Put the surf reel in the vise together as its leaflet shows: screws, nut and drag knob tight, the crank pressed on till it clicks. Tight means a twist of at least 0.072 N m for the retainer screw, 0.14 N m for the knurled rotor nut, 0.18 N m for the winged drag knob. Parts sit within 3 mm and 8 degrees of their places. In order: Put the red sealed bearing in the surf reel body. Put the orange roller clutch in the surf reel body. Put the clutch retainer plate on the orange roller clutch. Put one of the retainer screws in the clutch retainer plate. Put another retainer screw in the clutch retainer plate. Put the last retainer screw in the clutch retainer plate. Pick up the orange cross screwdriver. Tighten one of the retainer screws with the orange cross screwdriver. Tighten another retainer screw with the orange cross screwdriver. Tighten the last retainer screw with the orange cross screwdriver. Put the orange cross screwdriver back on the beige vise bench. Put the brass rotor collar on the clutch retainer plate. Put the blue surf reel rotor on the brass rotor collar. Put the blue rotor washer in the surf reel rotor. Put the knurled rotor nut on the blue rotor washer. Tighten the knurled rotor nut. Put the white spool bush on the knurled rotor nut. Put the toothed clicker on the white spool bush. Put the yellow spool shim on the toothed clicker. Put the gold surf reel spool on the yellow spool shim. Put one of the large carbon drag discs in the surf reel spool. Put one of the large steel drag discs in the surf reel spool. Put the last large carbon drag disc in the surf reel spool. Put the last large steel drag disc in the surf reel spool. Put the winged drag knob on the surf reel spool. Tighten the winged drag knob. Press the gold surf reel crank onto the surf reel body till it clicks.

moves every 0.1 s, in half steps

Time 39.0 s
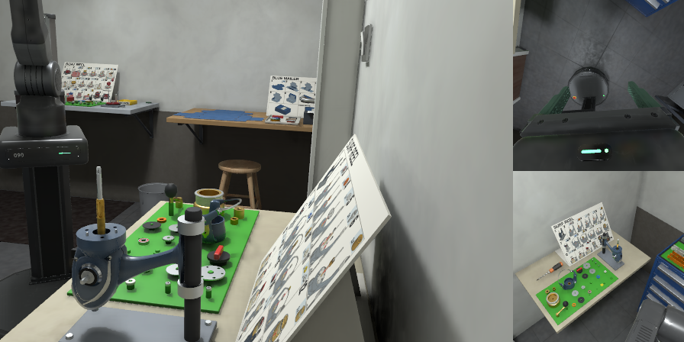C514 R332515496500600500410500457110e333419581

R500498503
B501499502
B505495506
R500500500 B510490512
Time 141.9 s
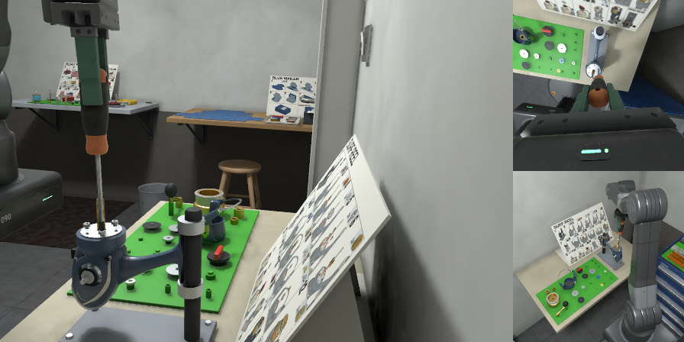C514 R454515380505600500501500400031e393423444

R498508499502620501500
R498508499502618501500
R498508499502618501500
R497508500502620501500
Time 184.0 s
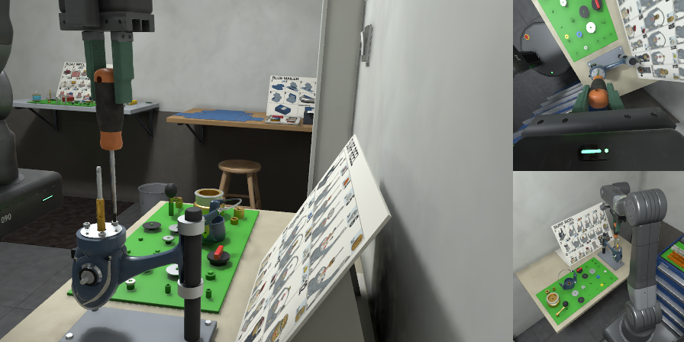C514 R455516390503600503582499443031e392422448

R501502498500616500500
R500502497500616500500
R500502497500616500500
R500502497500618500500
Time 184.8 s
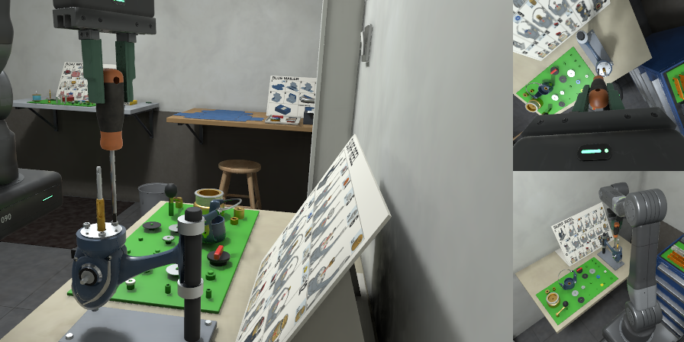C514 R456516388502600497431499428031e392422448

R494504500498618499500
R496504502498616499500
R496504502500616500500
R496504502500618500500
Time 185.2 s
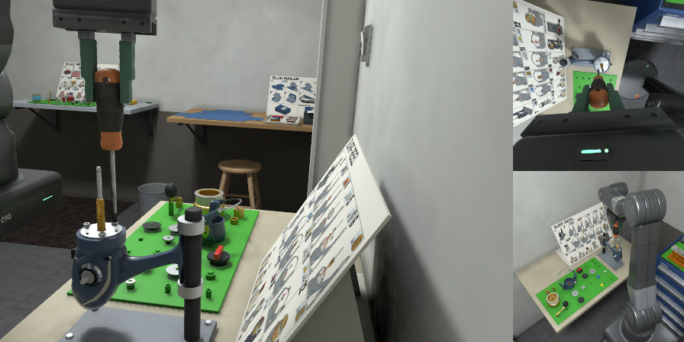C514 R455516388499600496400499506031e393422448

R496502502500618500500
R496504502500616500500
R495504503500616500500
R496504505500618500500
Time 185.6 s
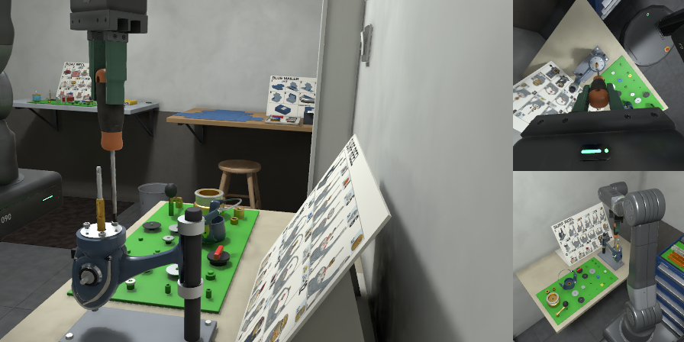C514 R454516388497600499440499580031e393422448

R496504505499618502500
R499504504499618502500
R499502504500604500500
R499494502500534500500
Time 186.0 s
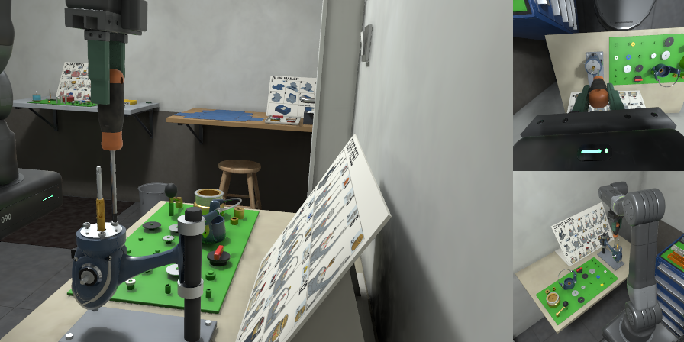C514 R454516389497600502519499598031e394423447

R497486500500458500500
R498486499500410500500
R498494499498390499500
R498498499498384499500
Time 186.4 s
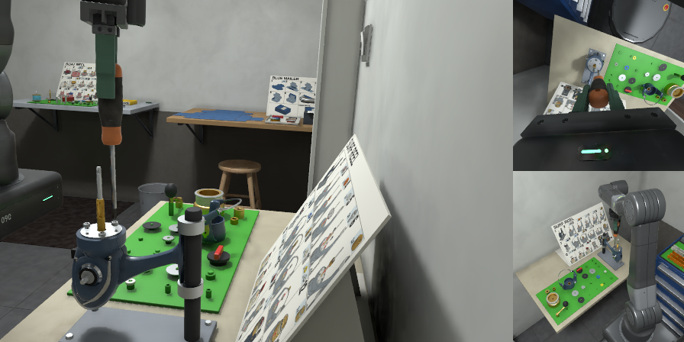C514 R454514388496600500465499594031e393422448

R500496500500382500500
R500496500500382500500
R502498501500382500500
R502498501500382500500
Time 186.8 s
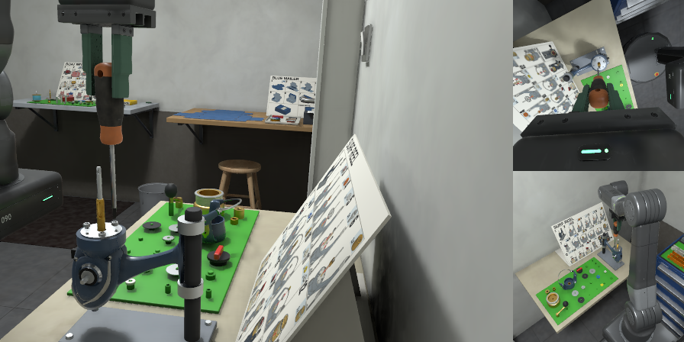C514 R455514388498600497405499532031e392422449

R502496501500382500500
R502496501500382500500
R503498503500382500500
R503498503500382500500
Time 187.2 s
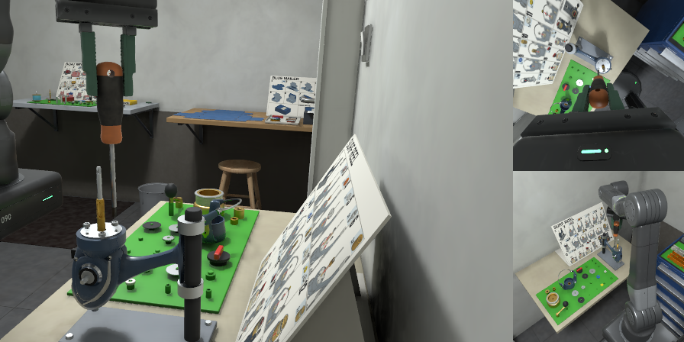C514 R455514388501600497410499456031e391422449

R502498504500382500500
R500498506498382499500
R500498506498382499500
R500498506500382500500
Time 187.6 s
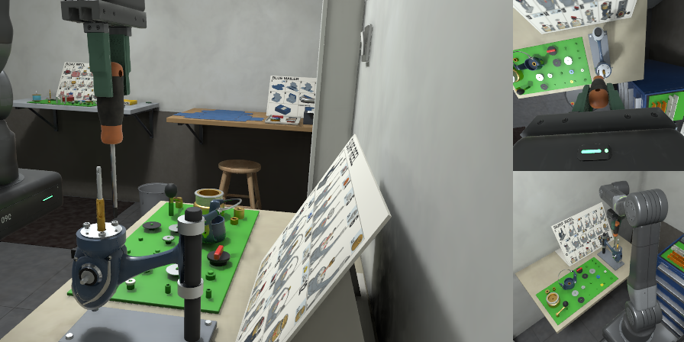C514 R456514389504600499488499401031e391421449

R499498504500382500500
R496498505500382500500
R495498506500382500500
R495500506500382500500
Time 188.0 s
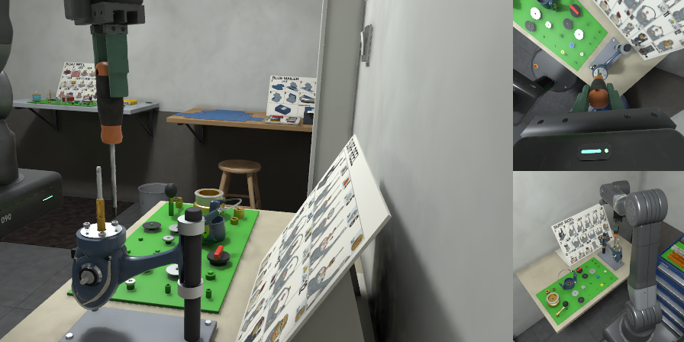C514 R456514390503600502570499428031e392422448

R496502505500390500500
R496508502500430500500
R496514502
R496512502
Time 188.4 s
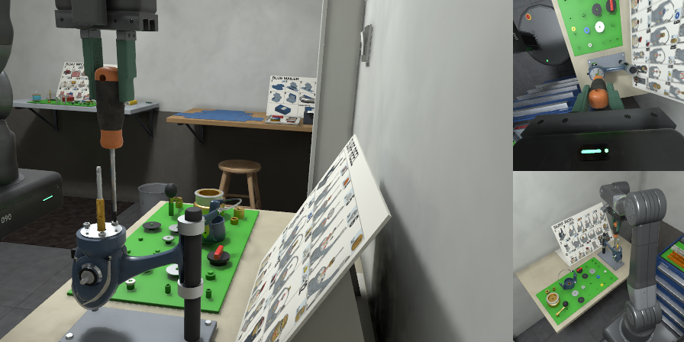C514 R455516390502600504597499474031e393422447

R497504503500500500500
hold
hold
R502504501500548500500
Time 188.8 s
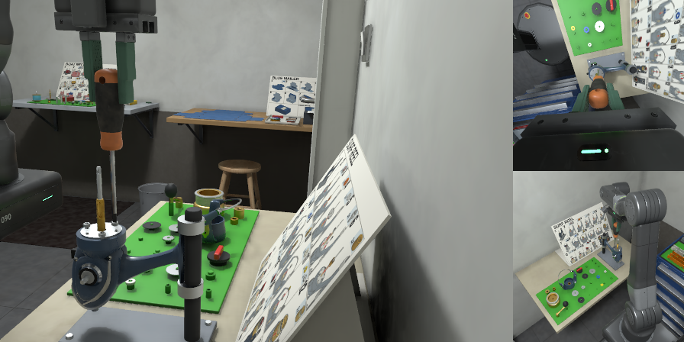C514 R455516390502600503597499474031e392422448

R502504501500598500500
R501504498500616500500
R501504498500616500500
R501504498500616500500
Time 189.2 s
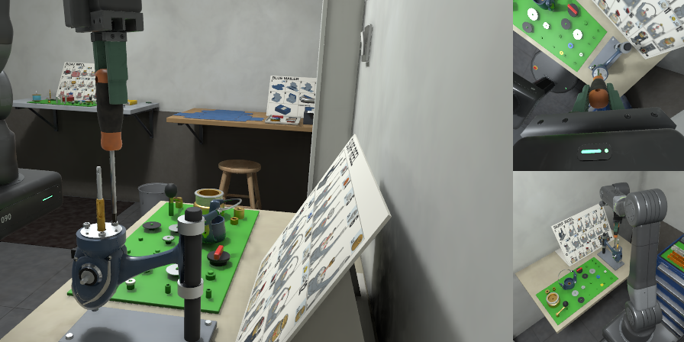C514 R456516390504600501560499420031e392422448

R500504497500616500500
R498504496500618500500
R498504496500618500500
R497504497500616500500
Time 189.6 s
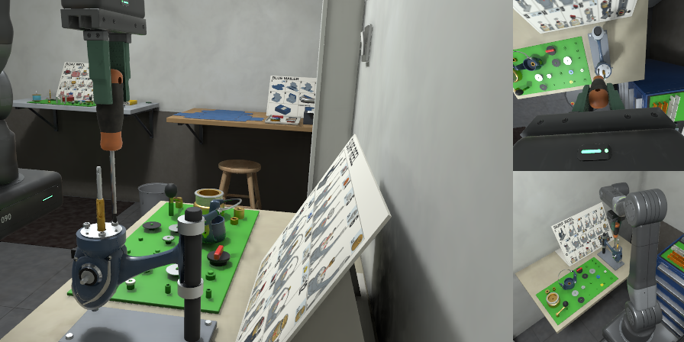C514 R456516388503600498467499406031e392422448

R497506497500616500500
R496506499498618499500
R496504499498618499500
R496504499500616500500
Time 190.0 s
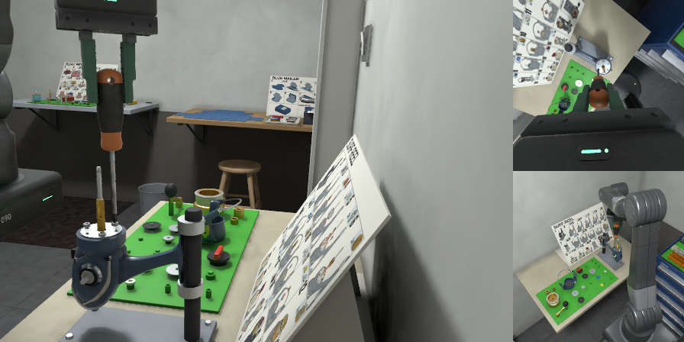C514 R455516388501600496407499464031e392422448

R496504499500616500500
R494504500499618502500
R496504502497618500500
R495504503497618500500
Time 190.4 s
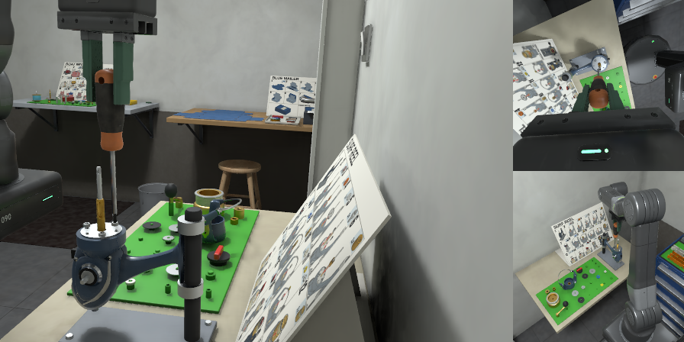C514 R455516388497600497412499548031e393422448

R495504503500618500500
R496506502500616500500
R496506505499616502500
R498506506499618502500
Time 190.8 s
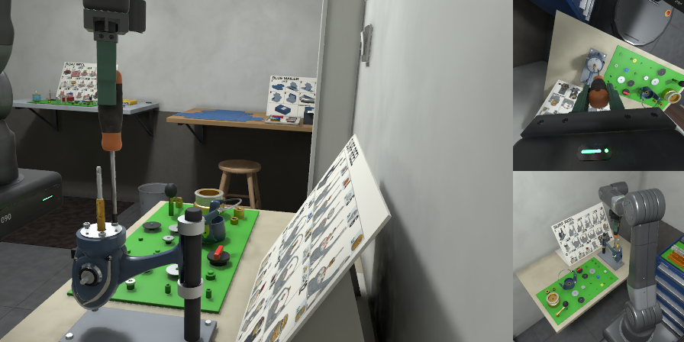C514 R454516389496600500479499598031e394423447

R497504503499604502500
R499494502500534500500
R497486500499458502500
R498486499499410502500
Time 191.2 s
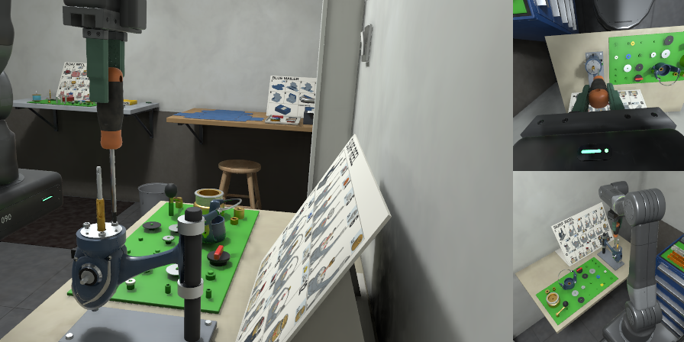C514 R454515389496600501505499600031e393423448

R498494499500390500500
R500498497500384500500
R501498498500382500500
R502498501500382500500
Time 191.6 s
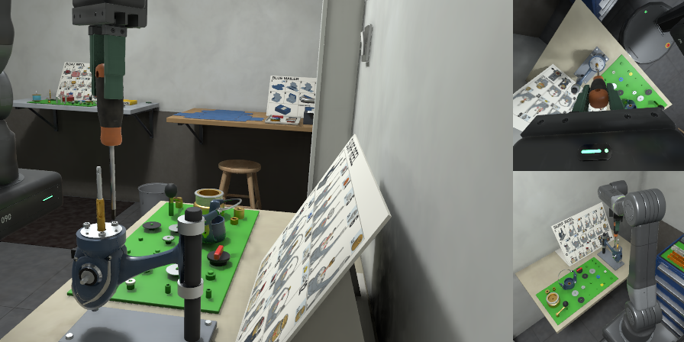C514 R454514388496600498428499569031e393422448

R502500501501382498500
R500498500500382500500
R500498500500382500500
R503498503500382500500
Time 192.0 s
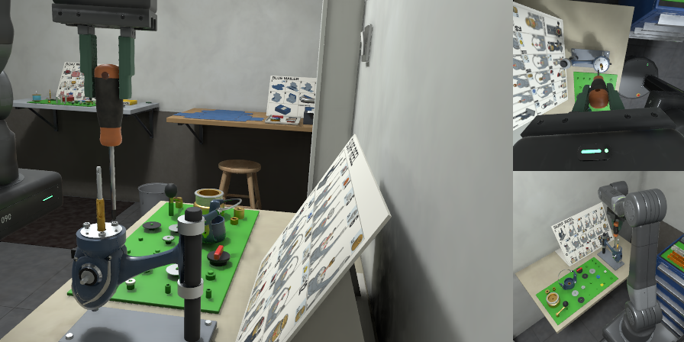C514 R455514388499600496401499488031e392422449

R503498503500382500500
R502498504500382500500
R502498504500382500500
R500498506500382500500
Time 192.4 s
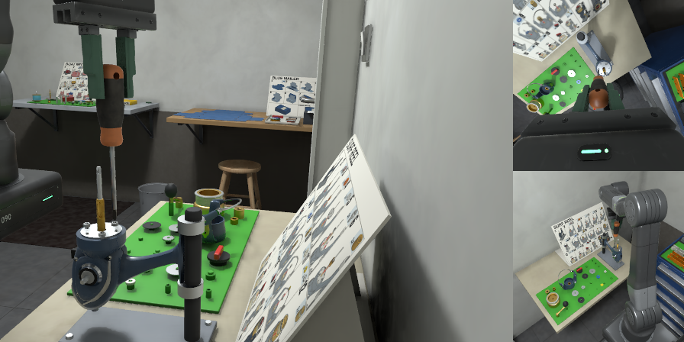C514 R456514388503600497447499415031e391422449

R499498507500382500500
R499498507500382500500
R498496506500382500500
R496498505500382500500
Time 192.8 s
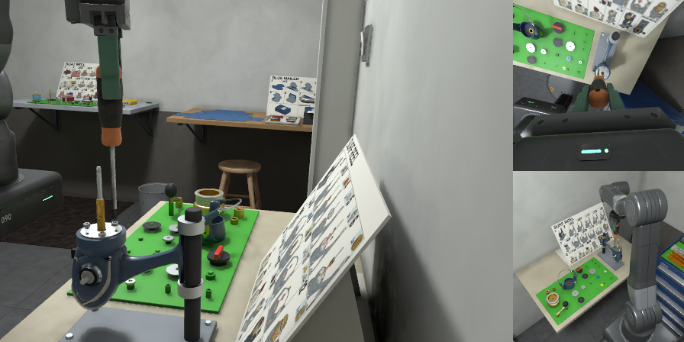C514 R456514389504600500522499402031e391422448

R496498505500382500500
R496498505500382500500
R497500503500390500500
R497506503500432500500
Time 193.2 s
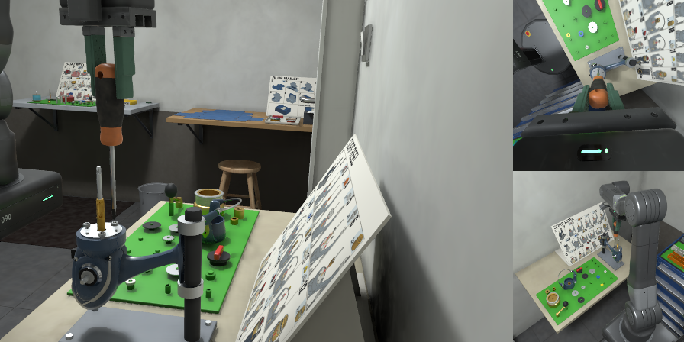C514 R455514390502600503593500464031e392422448

R499514502500484500500
R500510500498546499500
R500504500500594500500
R500502500500614500500
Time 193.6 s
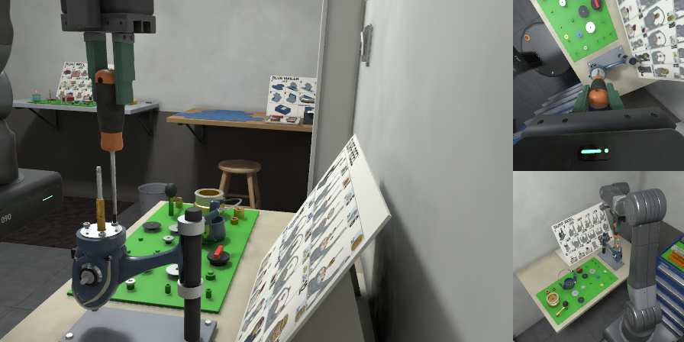C514 R456516390503600503581499441031e393422448

R500502500500618500500
R498502499500618500500
R500502497500618500500
R498502499500618500500
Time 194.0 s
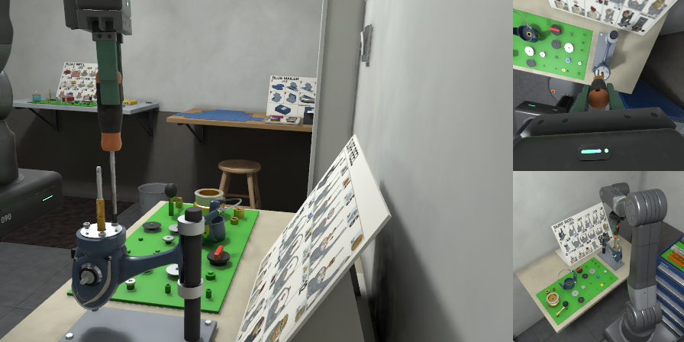C514 R456516389504600499507499400031e392422448

R498504499500618500500
R498504499500620500500
R498504499500612500500
R497504500501570498500
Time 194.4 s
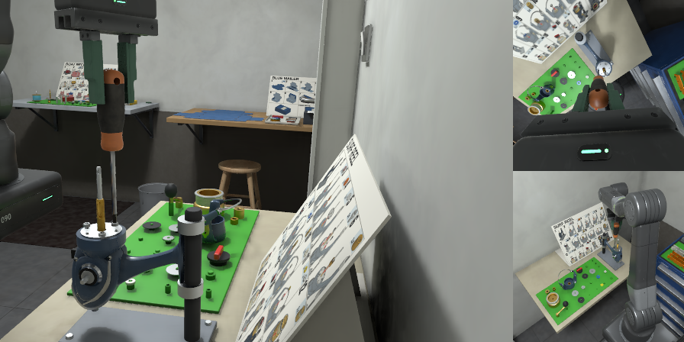C514 R456516388502600497435499424031e392422448

hold
hold
R499504502500502500500
hold
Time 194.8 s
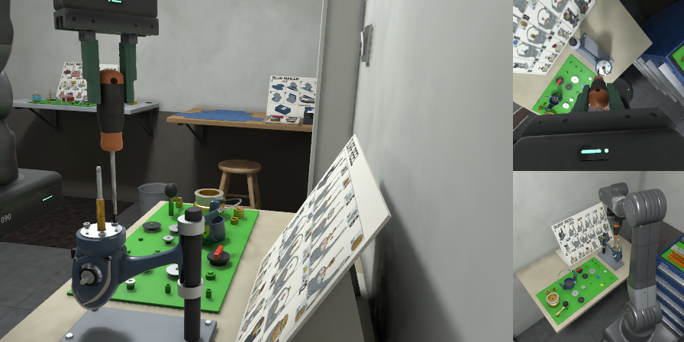C514 R456516388501600496421499439031e392422448

hold
R499504502500528500500
R497504500500556500500
R494504500500566500500
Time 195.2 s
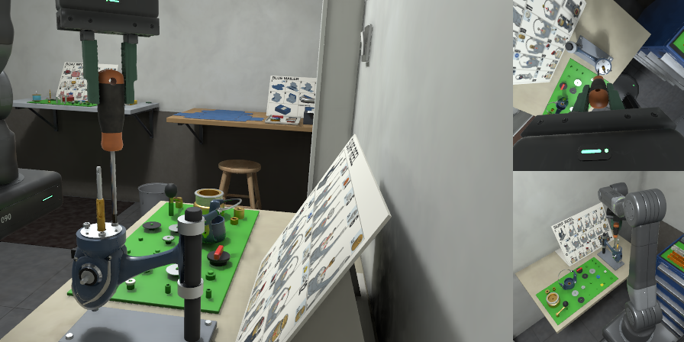C514 R456516388500600496410499456031e393422448

R494504500501568498500
R496504502500570500500
R496504502500568500500
R497504503500568500500
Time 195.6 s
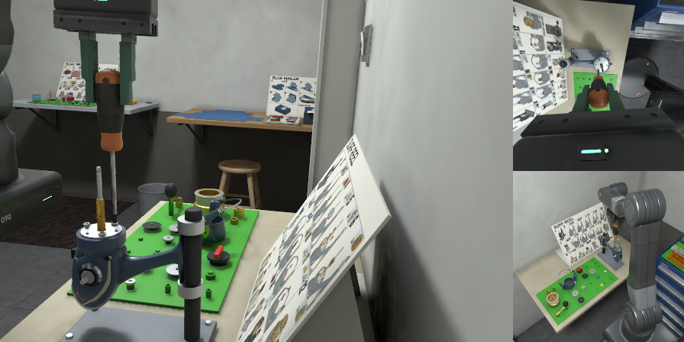C514 R455516388499600496400499505031e393422448

R497504503500568500500
R497504503500568500500
R496504502500568500500
R496504502500570500500
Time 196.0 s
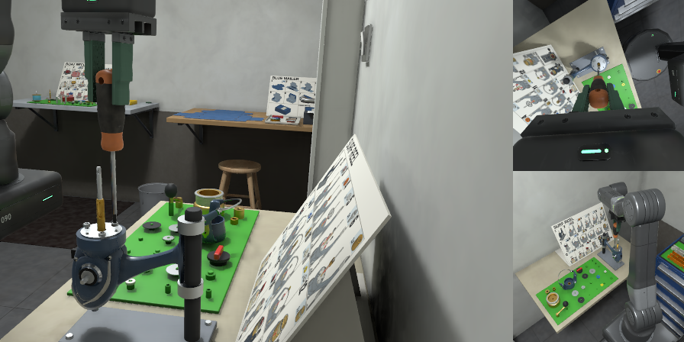C514 R455516388497600497415499553031e393422448

R496504502500570500500
R496504502500568500500
R497504503500568500500
R497504503500568500500
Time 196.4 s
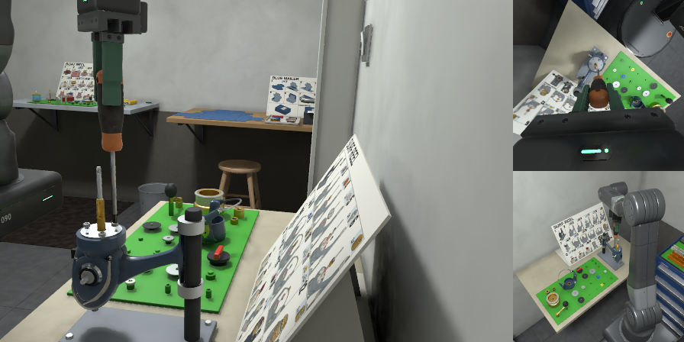C514 R454516388496600499452499588031e394423448

R499504502500568500500
R499502502500568500500
R497502503500568500500
R499502504498570499500
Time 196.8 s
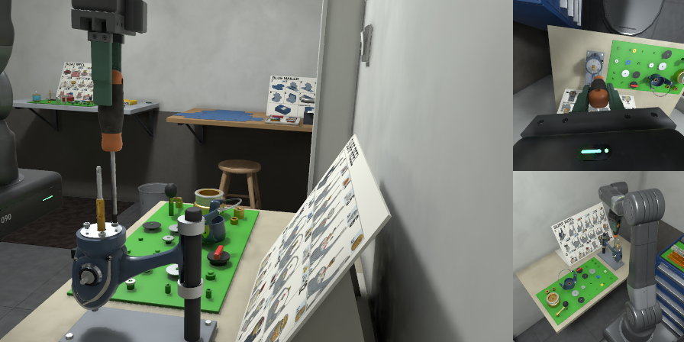C514 R454516389496600501494498600031e394423447

R499502504497564500500
R500502503499540502500
hold
hold
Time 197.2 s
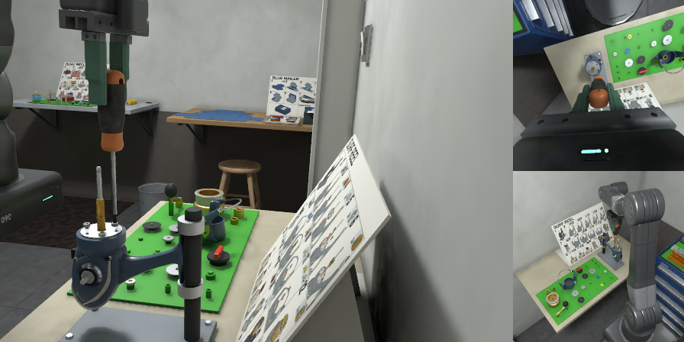C514 R454516389496600502531499595031e394423447

hold
R497494500498466499500
R497488497498430499500
R498488496500408500500
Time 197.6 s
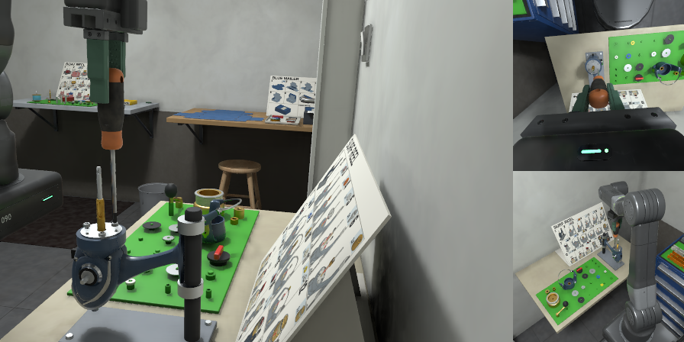C514 R454515389496600501506499600031e393423448

R498494499500396500500
R500498500500392500500
R500496500500392500500
R500498500500390500500
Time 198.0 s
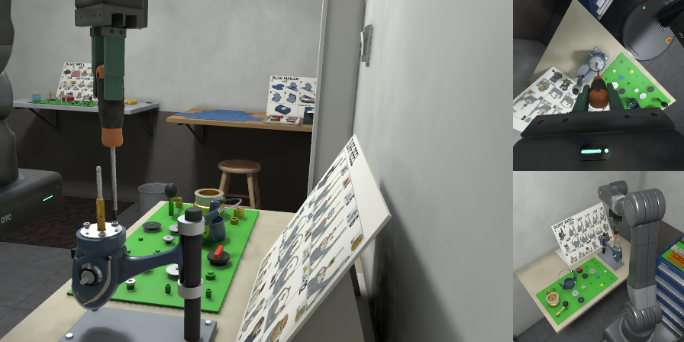C514 R454514388496600498433499574031e393422448

R500498500500390500500
R501498498500392500500
R503498500500392500500
R502498501500390500500
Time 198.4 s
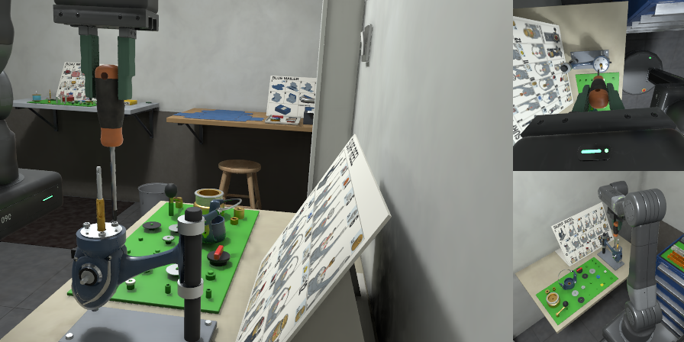C514 R455515388499600496401499511031e392422448

R502498504500390500500
R502498504500392500500
R500498503500392500500
R500498503500390500500
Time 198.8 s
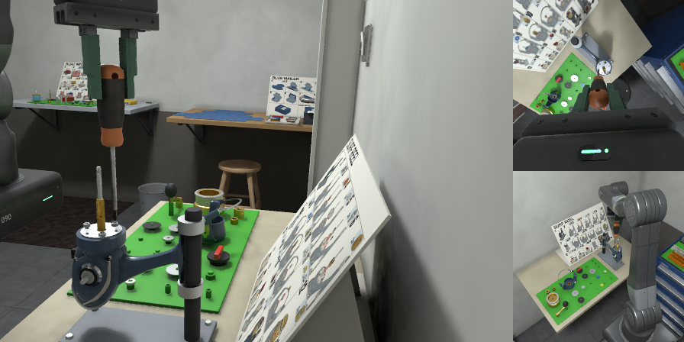C514 R456515388502600497431499427031e392422449

R499500504500398500500
R499508504500436500500
R500514503
R500510503
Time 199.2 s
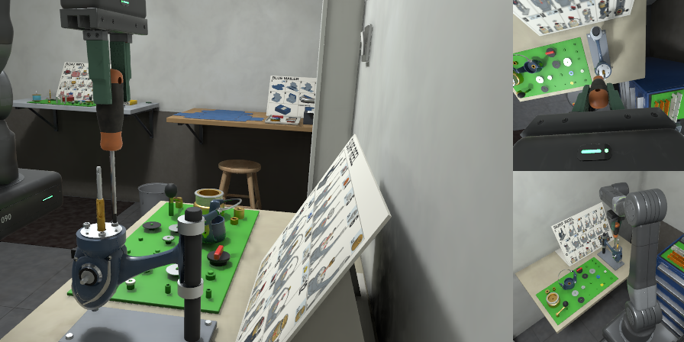C514 R456516388503600498474499403031e392422448

hold
hold
R500504500500526500500
R498504499500554500500
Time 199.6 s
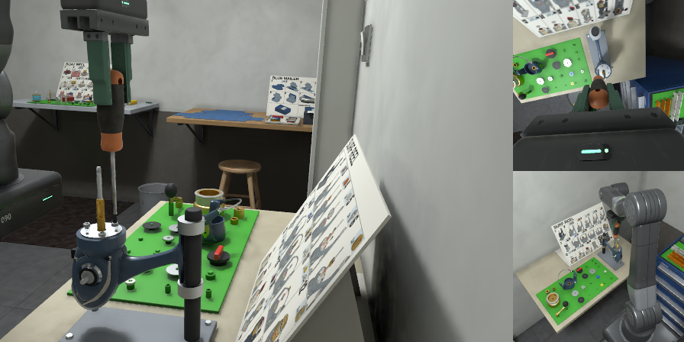C514 R456516388503600498467499406031e392422448

R497504500500566500500
R496504502498566499500
R496504502498566499500
R497504500500566500500
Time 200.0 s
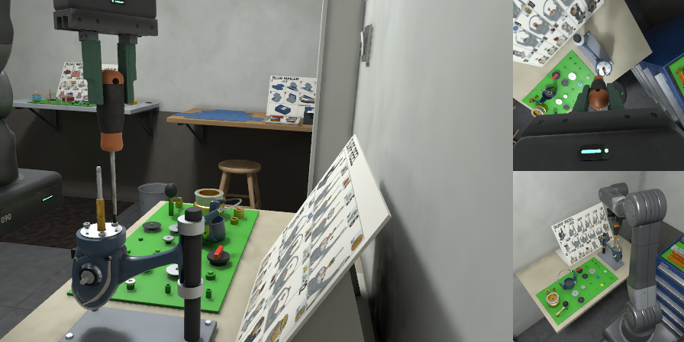C514 R456516388502600496427499432031e392422448

R497504500500566500500
R497504500500564500500
R499498502500492500500
hold
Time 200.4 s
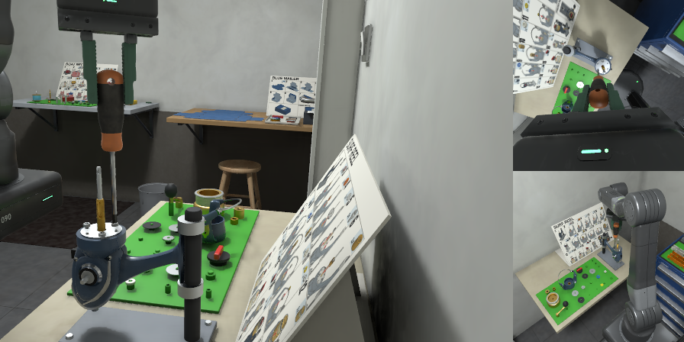C514 R456516388500600496412499453031e393422448

hold
hold
hold
R499500502500516500500
